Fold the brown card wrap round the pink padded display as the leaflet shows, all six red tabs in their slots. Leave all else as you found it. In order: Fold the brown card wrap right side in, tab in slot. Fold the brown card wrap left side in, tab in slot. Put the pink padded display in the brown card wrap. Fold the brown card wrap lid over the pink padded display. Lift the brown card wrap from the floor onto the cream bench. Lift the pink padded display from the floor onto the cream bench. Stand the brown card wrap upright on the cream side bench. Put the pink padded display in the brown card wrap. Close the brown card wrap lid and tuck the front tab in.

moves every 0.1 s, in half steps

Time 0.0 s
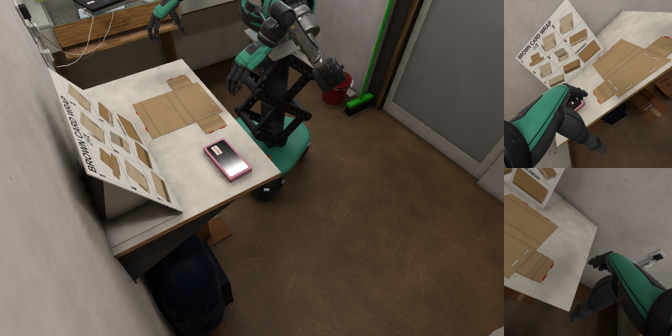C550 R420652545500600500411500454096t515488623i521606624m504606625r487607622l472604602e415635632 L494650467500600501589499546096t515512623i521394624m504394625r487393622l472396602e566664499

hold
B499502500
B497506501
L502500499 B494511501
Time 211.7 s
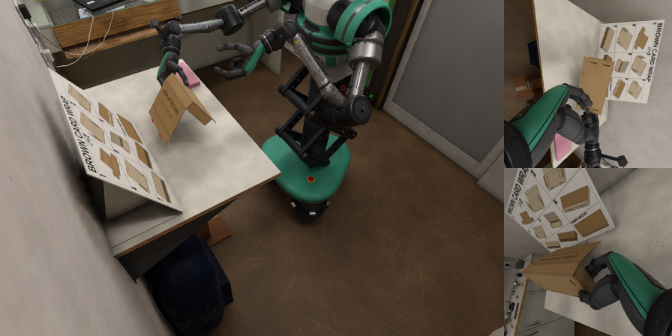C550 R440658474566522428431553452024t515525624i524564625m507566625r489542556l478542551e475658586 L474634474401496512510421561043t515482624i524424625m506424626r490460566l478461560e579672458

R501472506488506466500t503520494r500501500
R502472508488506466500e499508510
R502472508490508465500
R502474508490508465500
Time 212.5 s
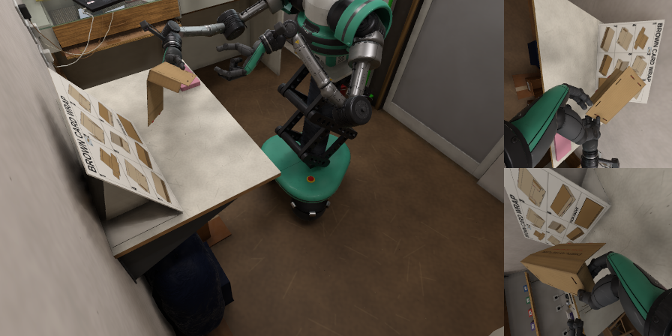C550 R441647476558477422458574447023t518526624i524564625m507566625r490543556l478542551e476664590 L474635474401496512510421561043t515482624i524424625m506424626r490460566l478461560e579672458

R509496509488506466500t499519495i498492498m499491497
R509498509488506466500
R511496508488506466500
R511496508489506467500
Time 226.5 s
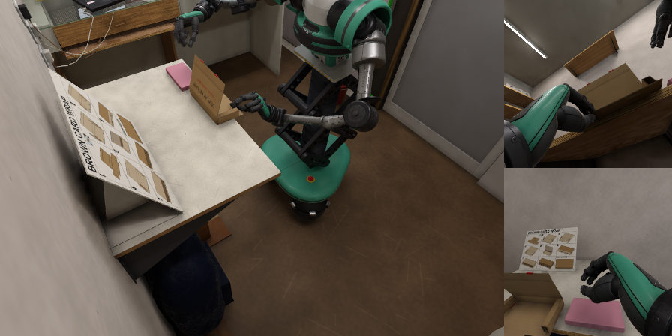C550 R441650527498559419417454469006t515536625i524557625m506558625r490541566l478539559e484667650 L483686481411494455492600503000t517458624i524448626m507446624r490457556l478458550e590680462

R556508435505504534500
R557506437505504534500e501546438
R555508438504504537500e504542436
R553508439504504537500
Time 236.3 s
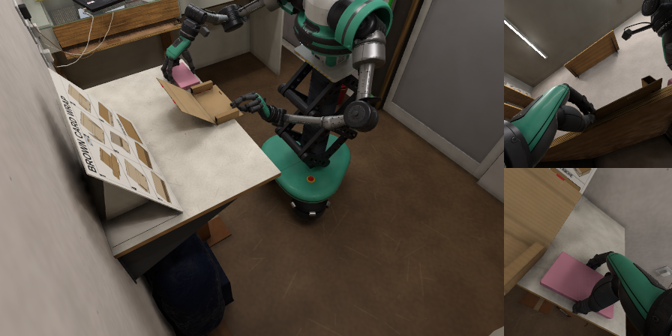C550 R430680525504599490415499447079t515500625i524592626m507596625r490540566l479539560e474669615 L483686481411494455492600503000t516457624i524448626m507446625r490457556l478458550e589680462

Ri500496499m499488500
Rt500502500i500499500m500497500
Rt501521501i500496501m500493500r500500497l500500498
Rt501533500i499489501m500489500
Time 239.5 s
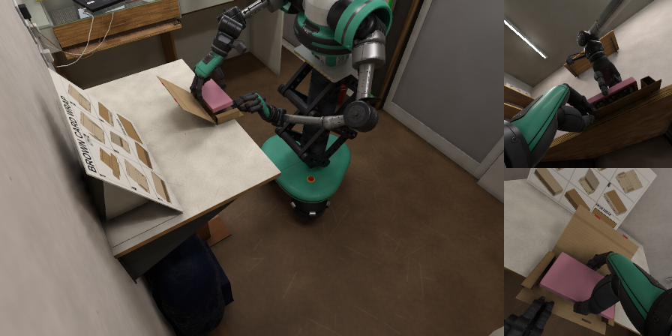C550 R462671483505599491414500450072t515502625i524589626m506589625r490543556l478542551e478656579 L483686481411494455492600503000t515458624i524449625m502447624r490457556l478458550e589680462

Li497516493m502511495
Li495513494m504509496
hold
R501500502 Lt504471486i495515493m501512494
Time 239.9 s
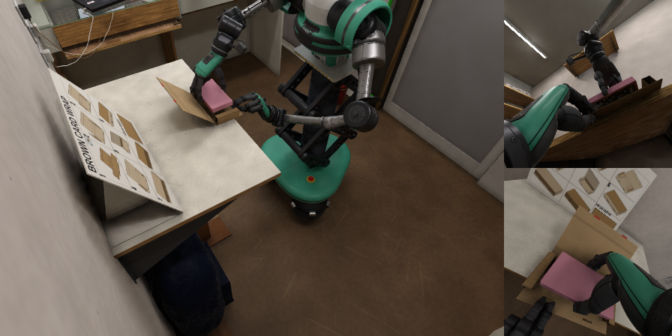C550 R462671483505599491414500450072t516502625i523589625m506589625r490543556l478542551e478656579 L483686481411494455492600503000t516458624i525448626m506446625r490457556l478458550e589680462

R504508503497500504500 Lt503472486m500514492
R506518503498498508500 Li497518491
R506524503 L500498500i502516493
R505524502499500503500 Lt505470485m497510494
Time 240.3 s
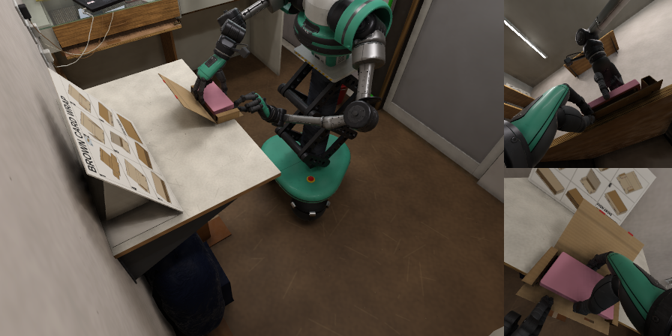C550 R463675484501599490414496449072t516502625i523589625m506589625r490543556l478542551e478658581 L483686481411494455492600503000t514460625i518450625m508449623r490457556l478458550e589680462

R503522501 L500498500
R500522500 Lt506469485
R500516500t501532497m501487498
R500512500
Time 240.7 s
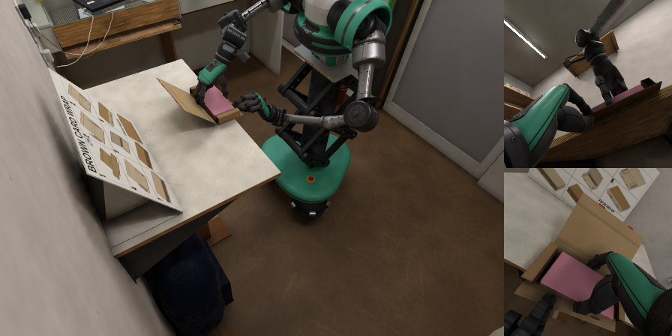C550 R463679484501599490414496449072t516502625i523589625m506589625r490543556l478542551e478661582 L483686481411495455492600503000t514459624i517449625m507448623r490457556l478458550e589680462

R500506500 Lm498511494
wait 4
Rt500516500i500492500m500493499
R501500502t499500500i500499500m500499500
Rt500499500i500501500m500501500
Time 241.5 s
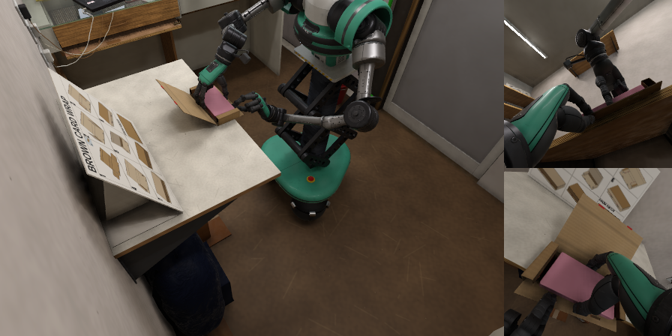C550 R463679484501599490414496449075t515500624i524589625m507590625r490543556l478542551e478661582 L483686481411495455492600503000t514459624i518449625m508448624r490457556l478458550e589680462

R501496502t500499500i500502500m500502500
R500490500t501499500i500502500m500502500 Lt507470486
R500482500t500499500i500503500m500503500
R500470500t500495500i500507500m500507500r500500503l500499503
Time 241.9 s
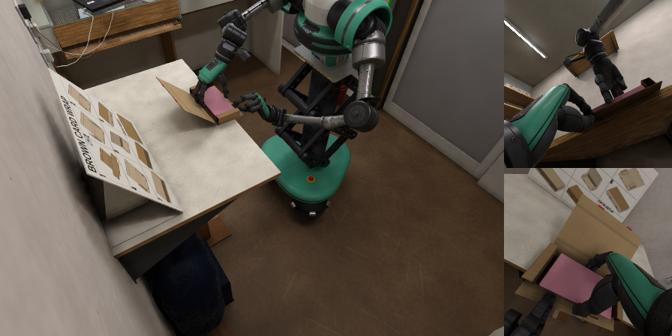C550 R463677484501599490414496449080t515498624i524593625m507593625r490543556l478542551e478660582 L483686481411495455492600503000t515459624i518449625m508448624r490457556l478458550e589680462

R500458500r500499504
R498448496t500498500r500498507l501498506
R496444497t500501500l500499503
R496460497r500500504l501498503
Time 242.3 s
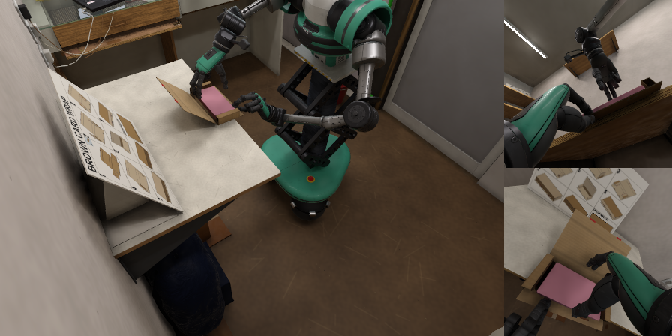C550 R463667483501599489414496449088t515495624i524598625m507598625r490541563l478540556e478656579 L483686481411495455492600503000t515459624i518449625m508448624r490457556l478458550e589680462

Rr500500502l501499503
Rr500500502
hold
Rr500500501l500500501
hold
R497496499498498501500t500503500i500497500m500496501 Lt506477490i502511495m498508495
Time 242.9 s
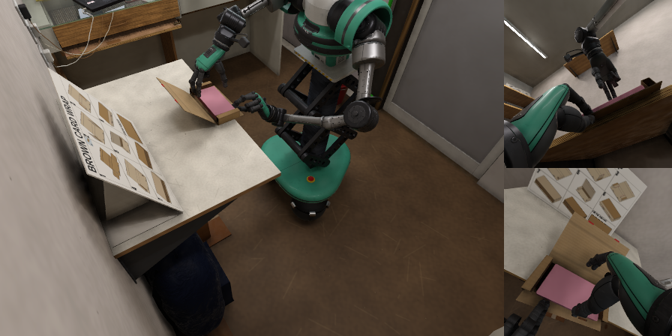C550 R463666483501599490414496449087t515495624i524598625m507598625r490541566l479539559e478655579 L483686481411495455492600503000t515459624i518449625m508448624r490457556l478458550e589680462

R485480490496498505500t500505500i500495500m500494501e496484500 Lt502492498i501504499m499503499
R472464479490498507500 Lt500501500i499500500m500500499
R467454473489496508500t500504500i500496500m500495500 L503498501t499502500i499500500m500499500
R464456472487496509500i500499500m500499499 L504500503499498498500t500502499i498499499
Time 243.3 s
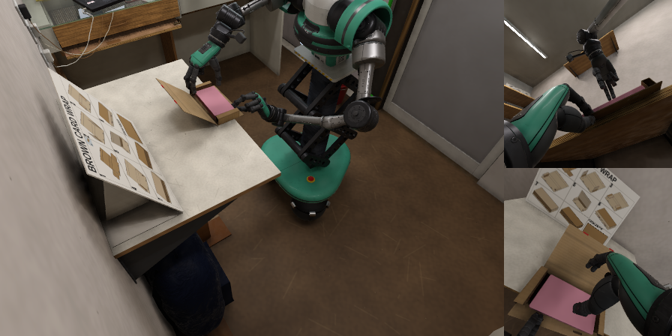C550 R458660480497599485415490448076t515501625i524592625m507592626r490541566l479539559e477651578 L483686481411495455492600503000t514461625i518448626m508446624r490457556l478458550e590680462

R460460469488498511500t500511500i500495500m500495499r500500499l500501499 L500498509499492489500t500502500i499498500m500498500
R459468467490498510500t500501500i500499500m500499500r500499500l500501500 L494496519498488480500t500505500i500492501m500494500r500501502l500501502
R454476466490500510500t500508500i500495500m500495500r500500499l500500499 L484496529499490485500t501509500i501491501m500491501r500501504l500501503e485506506
R451486465491502512500t500497500i500501500m500501501r500500501l500500501 L477498537t501506499i503491500m500494501r500503505l501502506e469512514
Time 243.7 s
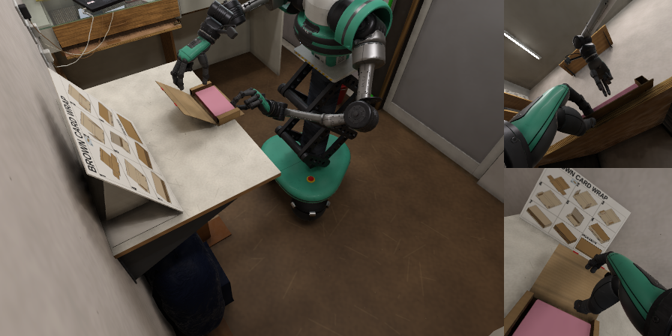C550 R449653473491597477417480448067t515506625i524589625m507589625r490540565l479539559e478646575 L482686484414502449502600501010t515466625i519442626m508440624r490458558l478459552e589681462

R451502465492502511500i500501500 L473500535t500503500i504495500m499497501r500501506l500501504
R453516469493502508500m500503500 L477500529502500499500l500500502
R462532473496500505500 L484500518i502499500r500499503l500500502
R472540481 L492498507i501500500r500500502
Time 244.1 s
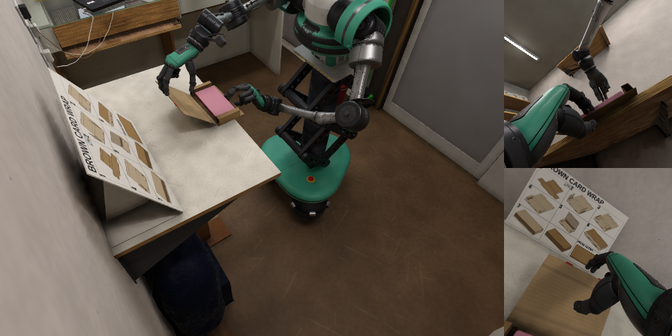C550 R439655466485595474418473450071t515504625i524590626m507590625r490540566l478539560e480645571 L477686490414503449502600502017t515470625i523437626m507437625r490459564l478460556e583684466

R487544489
R496542497 Li501500500r500501501l500500502
R501526502 Lr500501501
Ll501500501
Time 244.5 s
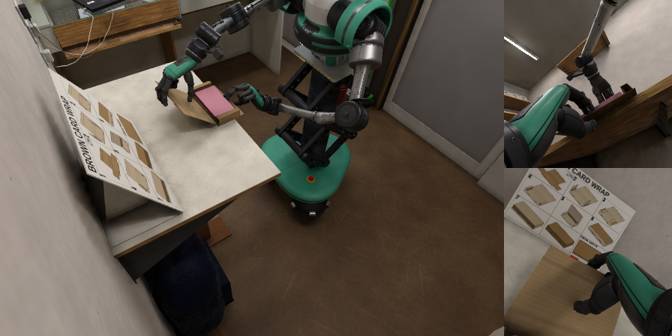C550 R437663465485595474418473450071t515504625i524590626m507590625r490540566l478539560e481648571 L477686490414503449502600502017t515470625i524437626m507437625r490460566l478460559e583684466

Ll501501501
L500500500
Lt500496500i500504500m500503500
Lt500494500i500506500m500505500
Lt500494500i500506500m500505500
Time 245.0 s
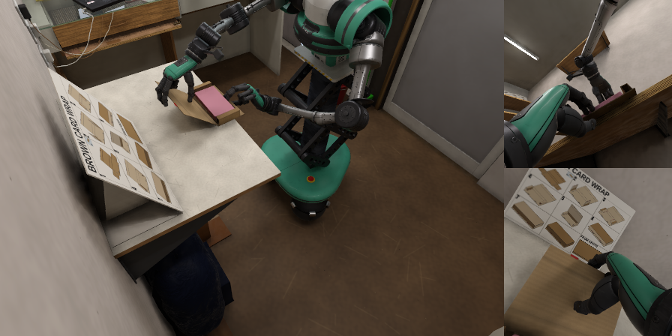C550 R437664465485595473418473450071t515504625i524590626m507590625r490540566l478539560e481648571 L477686490414503449502600502011t515466625i524441626m507440625r490460566l479461560e583684466

Lt500494500i500506500m500505500
Lt500495500i500506500m500505500
Lt500494500i500506500m500505500
Li500502499m500505500
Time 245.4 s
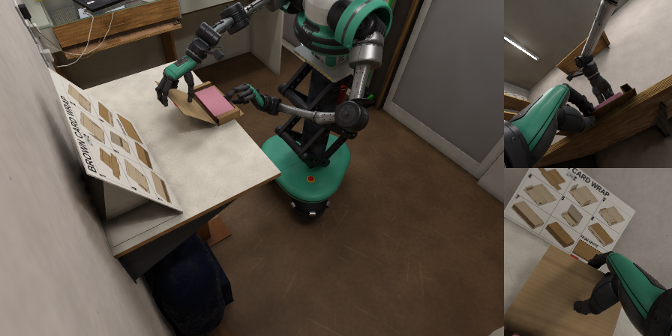C550 R437663465485595473418473450071t515504625i524590626m507590625r490540566l478539560e481648571 L477686490414503449502600502000t515461625i524446627m507445626r490460566l479461560e583684466

Lt501490496i498506497m499503498r500499499l500500499
Lt502481492i497510495m499507495r500500497l500500497
Lt503475488i496513494m499510493l501500497
Lt503477489r500500497
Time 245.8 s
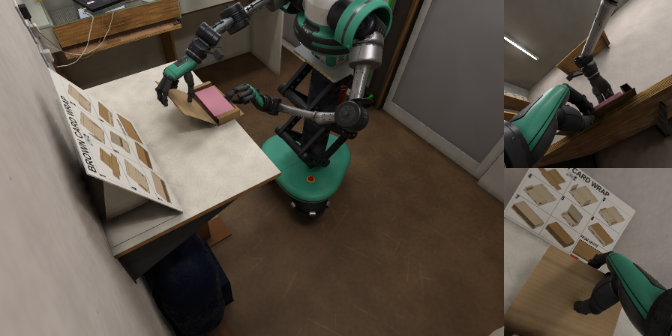C550 R437664465485595473418473450071t515504625i524590626m507590625r490540566l478539560e481648571 L477686490414503449502600502000t515459624i524447626m506446625r490460564l479461558e583684466

Li497514495m499510495r500500497l501499497
Lt503477490r500500497
Lr500500497l500500498
Lr500500497l500500498
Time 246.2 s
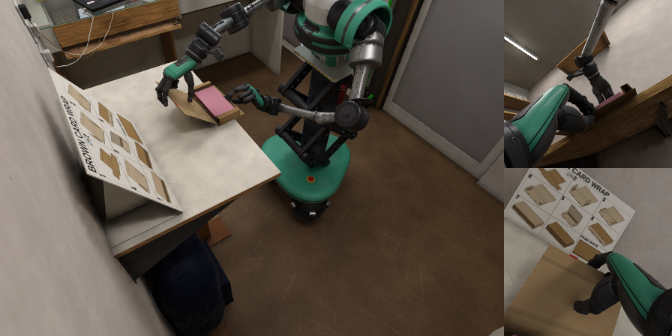C550 R437663465485595473418473450071t515504625i524590626m507590625r490540566l478539560e481648571 L477686490414503449502600502000t515459624i525448626m507447624r491460560l479460555e583684466

hold
hold
R516496512 Li495513494r499499498l500499498
R530488522e485506522
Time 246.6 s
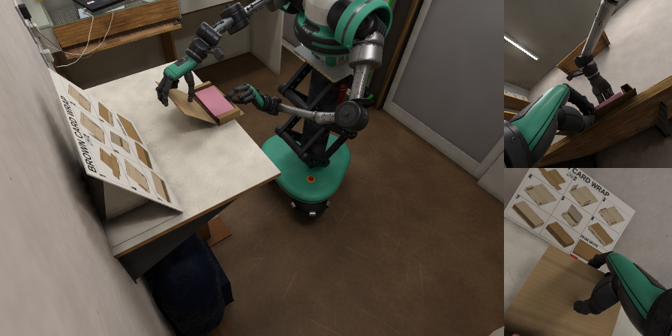C550 R438663466485595473418473449071t515504625i524590626m507590625r490540566l478539560e481649572 L477686490414503449502600502000t515459624i525448626m507447625r490460558l479460553e583684466

R537478526501500497500
R534472525503500496500 Lr500498499l500499499
R534472525504500495500i500497500 L500500500
R536476524504500495500
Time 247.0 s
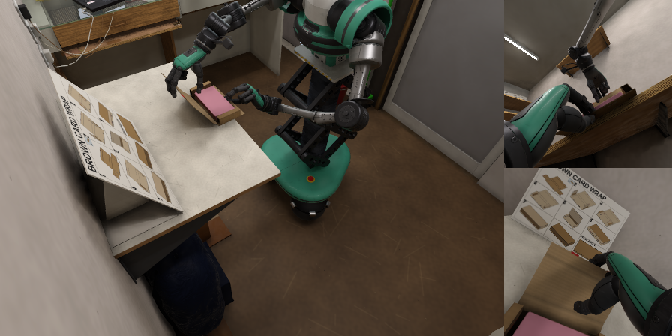C550 R445659470486595474418474450072t515504625i524592625m507590625r490540566l478539560e478649576 L477686490414503449502600502000t515459624i524448626m507447625r490458556l478459551e583684466

R537480526504498495500i500497500
R538484527505498493500i500497501
R540486528505498493500
R540488528505498493500
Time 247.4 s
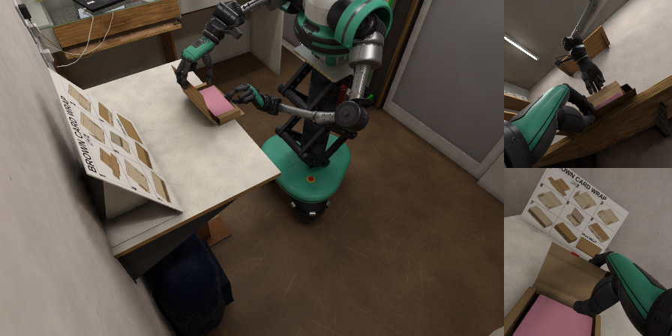C550 R454654476490597476417479448071t515504625i524590626m507590625r490540566l478539560e477650578 L477686490414503449502600502000t515459624i524448626m507447625r490458556l478459551e583684466

R540492528505498493500
R539496529506500494500
R538500527506500494500e494498510
R536502524505498493500e489490513
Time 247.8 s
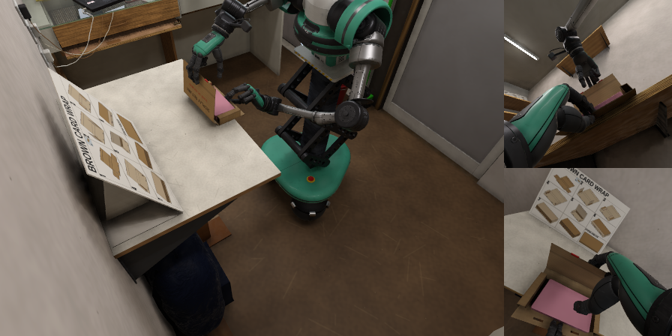C550 R461653481494598479417484447071t515504625i524589626m507591625r490540566l478539560e476651580 L477686490414503449502600502000t515459624i524448626m507447624r490458556l478459551e583684466

R532504521505498493500e486482517
R526506518505498493500i499499499m499499500e488480516
R515502510e493486508
hold
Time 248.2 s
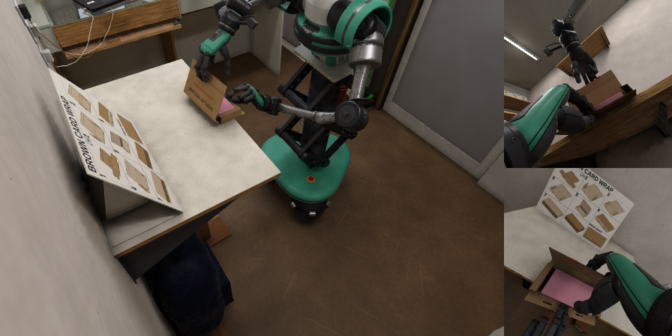C550 R468654486499598482417489446071t515504625i523589625m506591625r490540566l478539560e474647583 L477686490414503449502600502000t515459624i524448626m507447624r490458556l478459551e583684466

Rm500498500
hold
Ri501501500
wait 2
Rt500504500i500492501m500499500
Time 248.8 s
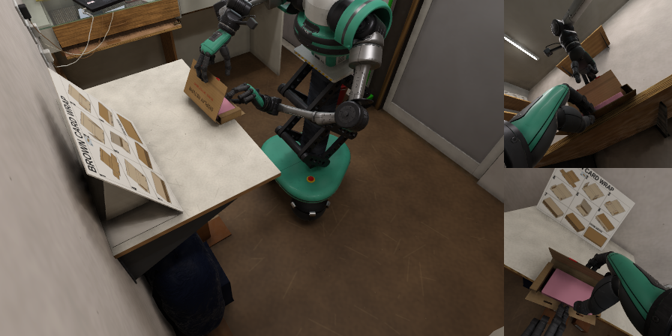C550 R468654486499598482417490446071t515504625i524590625m506590625r490540566l478539560e474647583 L477686490414503449502600502000t515459624i524448626m507447624r490458556l478459551e583684466

Rt500510500i500487501m501500500
Rt500511500i500496500
Rt500510500i500504500
Rt500510500
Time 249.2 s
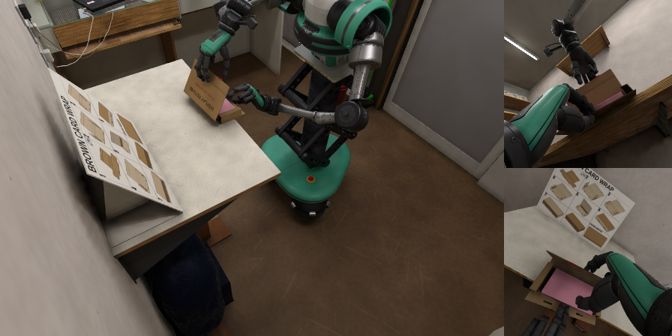C550 R468654486499598482417490446058t515514625i524583626m507590625r490540566l478539560e474647583 L477686490414503449502600502000t515459624i524448626m507447624r490458556l478459551e583684466

Rt499509500m499500500
Rt500499500i499498500m499498500
Rt500506498i499493499m499493499r500500498l501500498 Lt503475489m499508496r500499500
Rt502517495i499487499m500488498r500500497
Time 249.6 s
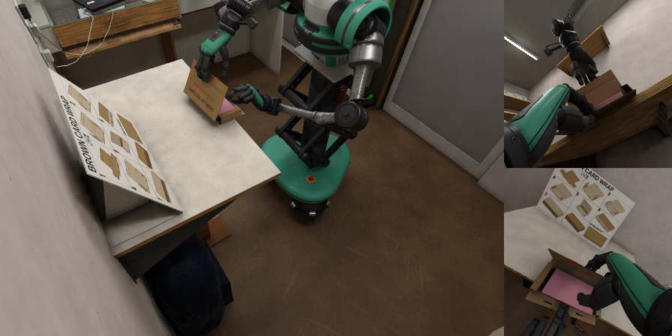C550 R468654486499598482417490446051t515521624i523586625m506588625r490540566l479539559e474647583 L477686490414503449502600502000t515459624i524448626m507447624r490458556l478459551e583684466

Rt502526492i499485499m500486498r500500497l501500497
Rt502519494r500500497
Rt501517495i499485498m500486498r500500497l500500498
Rt500507499r500500497l500500498
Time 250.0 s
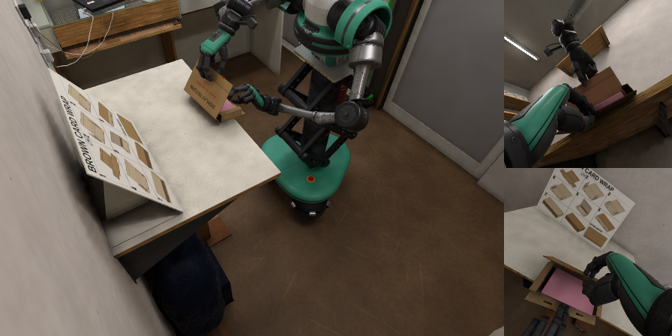C550 R468654486499598482417490446010t517547617i522570624m506573623r490540562l479539556e474647583 L477686490414503449502600502000t515459624i524448626m507447624r490457556l478459551e583684466

Rt499501502i500493499m500494500r500500497l500500498
R501498502t499495503i501499500m500498501r500500497l500501498
R501496502t499491504i501502501m500502502l500501498
R498478501500502500500r500501498l500501498e497478499
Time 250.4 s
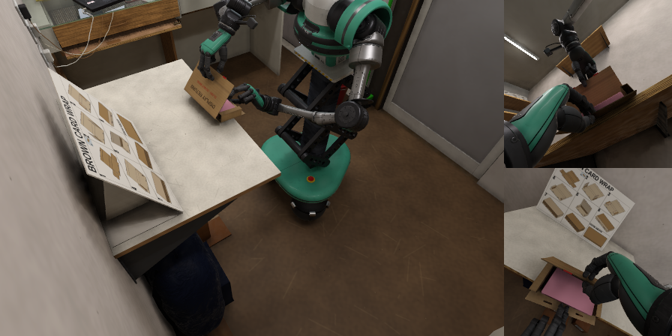C550 R468654486499598482417489446008t516544620i523566624m506569624r490540559l479540554e474647583 L477686490414503449502600502000t515459624i524448626m507447624r490457556l478459551e583684466

R494446501500504500500t499482504i501502501m500500501r500500504l500499503e495448496
R480434493502504499500e499440489
R504518500500498500500e501518502
Rm500498500r500500502l500500502
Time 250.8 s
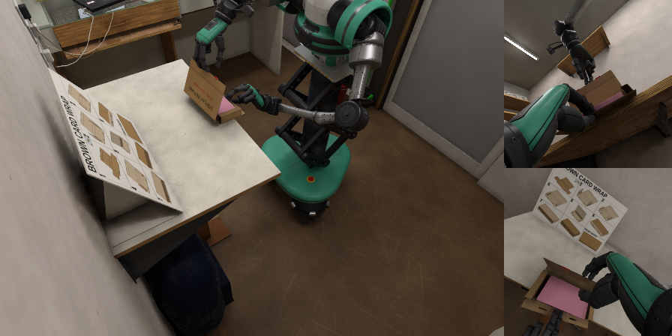C550 R465645485499598483416490447027t515527624i524569625m506570625r490540562l478539556e473641582 L477686490414503449502600502000t515459624i524448626m507447624r490457556l478459551e583684466

Rr500500502
Rl500500502
Rr500500502
R494490497r500500502l500500502
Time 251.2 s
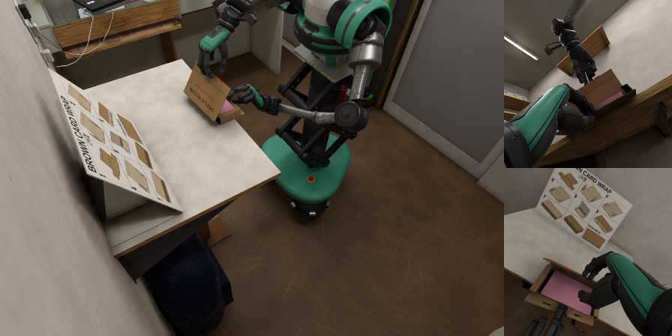C550 R467652486499598482416489446029t515525625i524569625m506569625r490540564l478539558e473645583 L477686490414503449502600502000t515459624i524448626m507447624r490457556l478459551e583684466

R468456483502502499500l501500501
R442434468503504496500
R431454458504502495500
R432492455504500495500 L500500500
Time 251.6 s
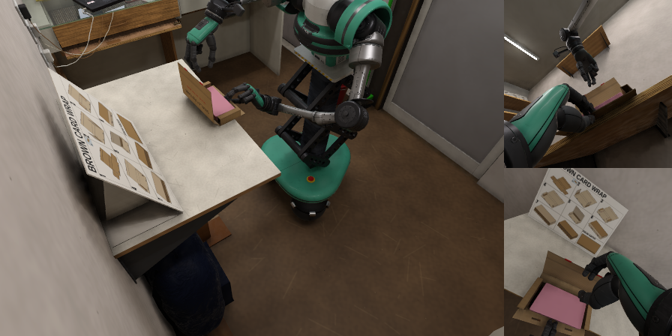C550 R458642480501599484415493447028t515525625i524569625m506568625r491540566l479539559e476637577 L477686490414503449502600502000t515459624i524448626m507447625r490457556l478459551e583684466

R441528462504500495500 L500500500499502498500
R449554469503500494500 L497498499501504497500
R455570472503500494500m500501500 L497498499503506496500
R461574474505498493500e516502480 L498498496503506496500
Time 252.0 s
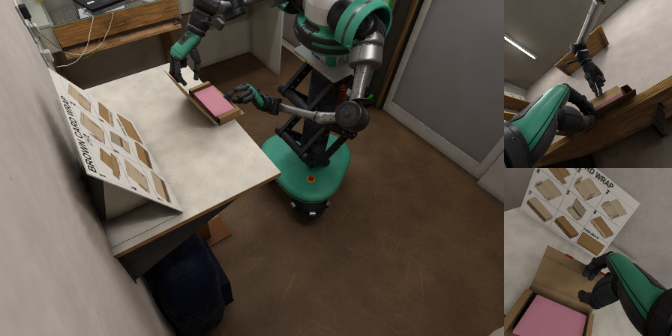C550 R447652473506599488415499447028t515525625i524569625m506568625r491540566l479539559e480636570 L476686490413504451504600503000t515459624i524448626m507447625r490457556l478459551e584683465

R466576475505498493500e516492482 L498500496503504496500
R469576480503500494500e514490483 L498500496503504496500
R478572485502500495500e511498487 L497498499503506496500
R485564492503500496500e509502491
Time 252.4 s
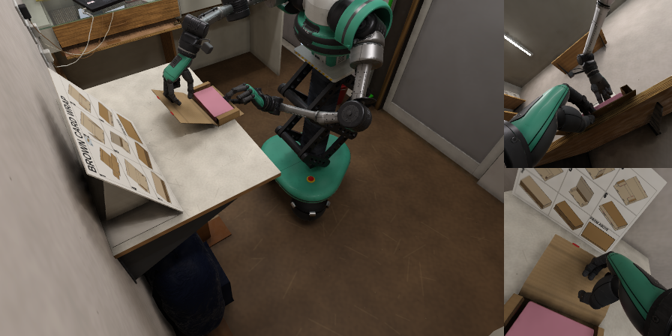C550 R441667469512599492416505446029t515525625i524569625m506569625r491540566l479539559e483634566 L476686490412508454506600504000t515459624i524448626m507447625r490457556l478459551e585682464

R490554494501500497500e506504494 L499500498501502497500
R494538497501500497500e504502495
R497520499e503500496
Rm500501501
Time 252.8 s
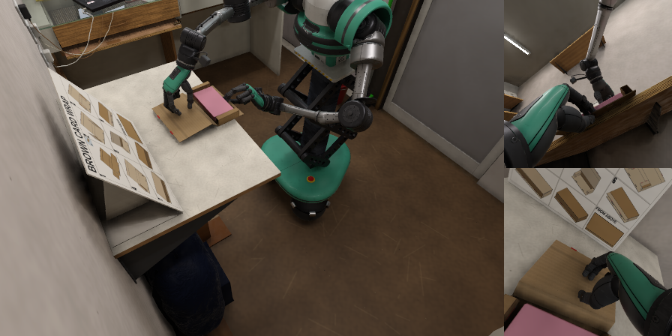C550 R440675469514599493416508446028t515525625i524569625m506569625r491540566l479539559e484635565 L476686490411509455507600505000t515459624i524447626m507447625r490457556l478459551e585681463

hold
R500502500
hold
hold
R500490500t500496500i500503500m500504500
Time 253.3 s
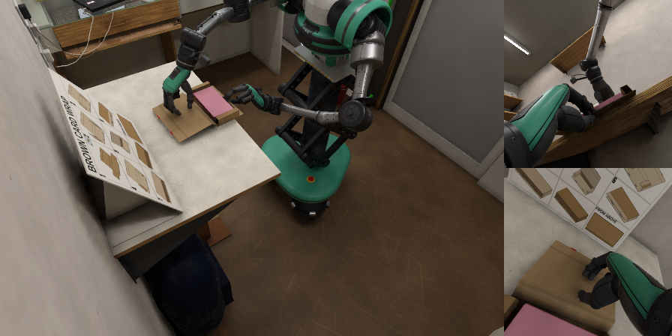C550 R439675469514599493416507446028t515525625i524569625m506569625r491540566l479539559e484634565 L476686490411509455507600505000t515459624i524447626m507447625r490457556l478459551e585681463

R500476500499500503500t500489500i500509500m500511500
R505458502492500511500t500485500i500514500m500518500
R511448503485500519500t500483500i500517500m500523499e461484549
R514444504483500523500i500513500m500521498
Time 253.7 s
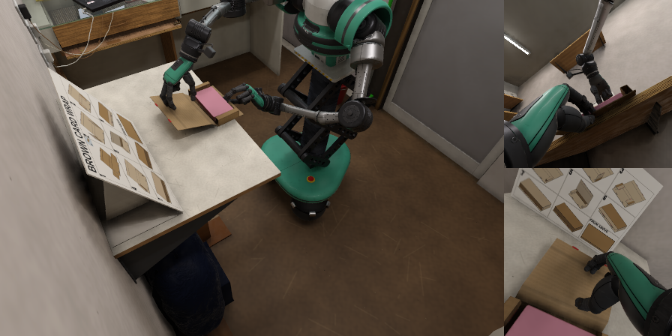C550 R440666469504599486416495446065t515508625i524586626m506590625r491540566l479539559e480632570 L476686490411509455507600505000t515459624i524447626m507447625r490457556l478459551e585681463

R511444503483500523500m500508500
R502448495486500521500m500498501
R489454488487502518500m500494501
R485462485490502515500m500495500
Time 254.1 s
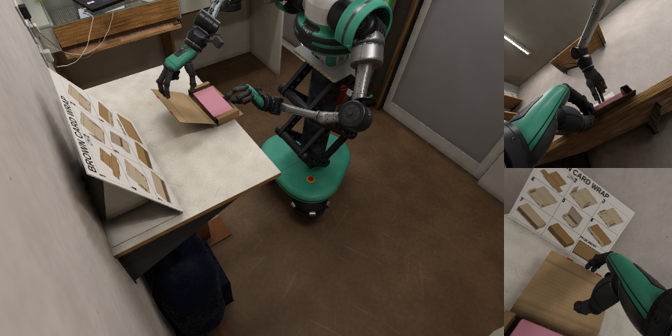C550 R440657467490597477417480447072t515504625i524590625m506592625r491540566l479539559e477629575 L476686490411509455507600505000t515459624i524447626m507447625r490457556l478459551e585681463

R484470488491502512500
R490480494m500499500
hold
hold
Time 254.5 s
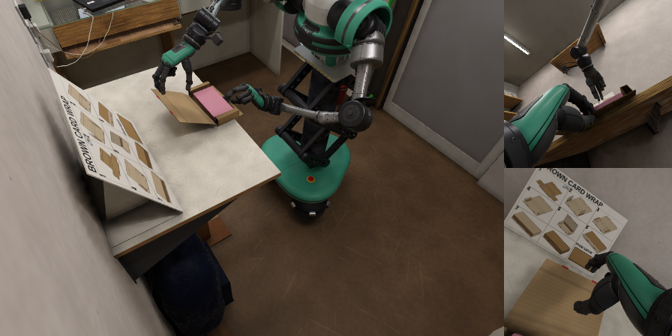C550 R437652466485595474418473449071t515504625i524590625m506590625r491540566l479539559e477628575 L476686490411509455507600505000t515459624i524447626m507447625r490457556l478459551e585681463

hold
hold
R494516494503498496500t500494500i500506500m500506500
R490532485505498493500t500491500i500509500m500509500
R488540482506496490500t500492500
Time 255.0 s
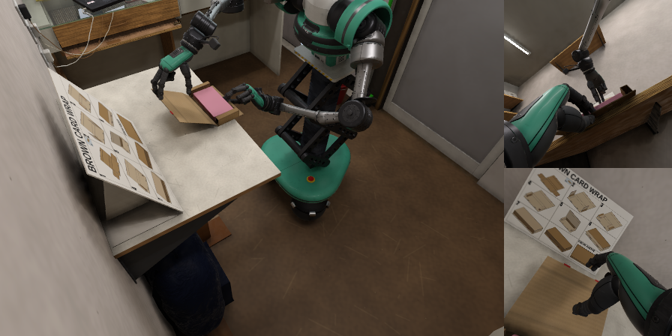C550 R436657464489596476418477447085t515497625i524597626m506597625r491540566l479539559e479629572 L476686490411509455507600505000t515459624i524447626m507447625r490457556l478459551e585681463

R490538485506496490500e520500469
R493538492507498492500e516496480
R499534498506500494500e511502487
R501532502504500495500e504510495
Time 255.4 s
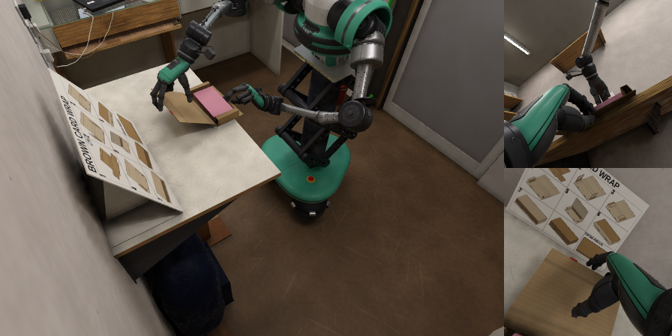C550 R435665462495598480418485445089t515494625i524599625m506599625r491540566l479539559e482630567 L476686490411509455507600505000t515459624i524447626m507447625r490457556l478459551e585681463

R505524504503500496500
R519510515
R534488525498500501500
R542468532495500507500
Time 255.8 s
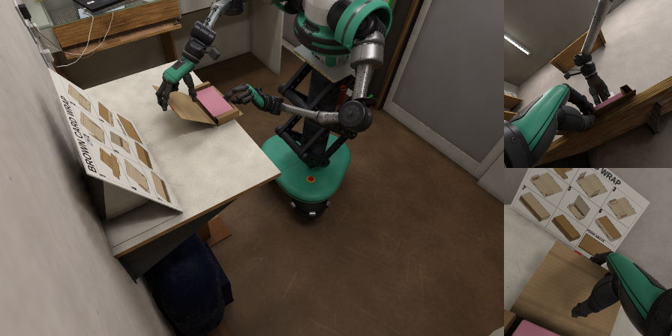C550 R440665466495598479418484446092t515494625i525604624m506599625r491540566l479539559e479631572 L476686490411509455507600505000t515459624i524447626m507447625r490457556l478459551e585681463

R545462532495500507500i499496501
R547464531497500504500i499493502
R547470531498500501500i498491502
R548476533500500500500i499492502
